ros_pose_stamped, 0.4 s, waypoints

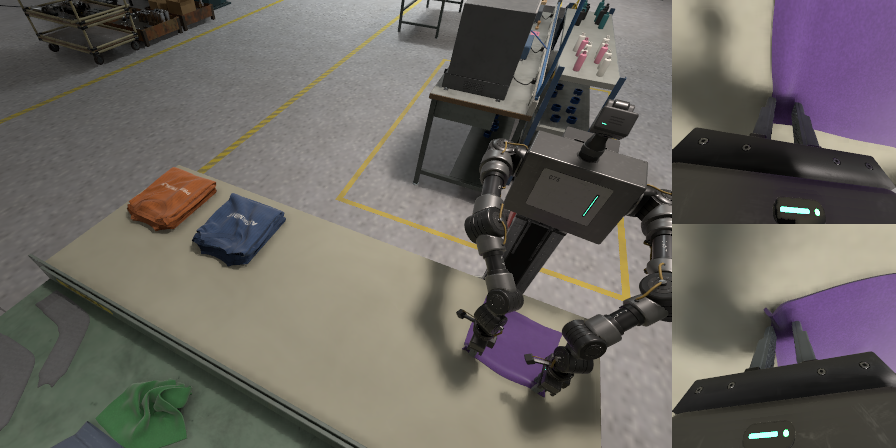R 633 -53 836, 0 6 -100, -100 1 0, 24. L 634 157 836, 0 -5 -100, -100 1 0, 24. Base. Camera 1361 -170 2016, -59 -38 -72, -55 83 2
right_pose: {position: {x: 0.6334, y: -0.0532, z: 0.8356}, orientation: {x: -0.704, y: 0.710, z: 0.019, w: 0.022}}
right_gripper: {position: 0.0241}
left_pose: {position: {x: 0.6344, y: 0.1572, z: 0.8359}, orientation: {x: 0.702, y: -0.711, z: 0.019, w: 0.019}}
left_gripper: {position: 0.0241}
base: {forward: 0.0000, left: 0.0000, turn_left: 0.000}

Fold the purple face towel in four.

right_pose: {position: {x: 0.6296, y: -0.0541, z: 0.8314}, orientation: {x: -0.704, y: 0.710, z: 0.021, w: 0.019}}
right_gripper: {position: 0.0159}
left_pose: {position: {x: 0.6309, y: 0.1576, z: 0.8327}, orientation: {x: 0.702, y: -0.711, z: 0.019, w: 0.019}}
left_gripper: {position: 0.0159}
base: {forward: 0.0001, left: 0.0000, turn_left: 0.000}
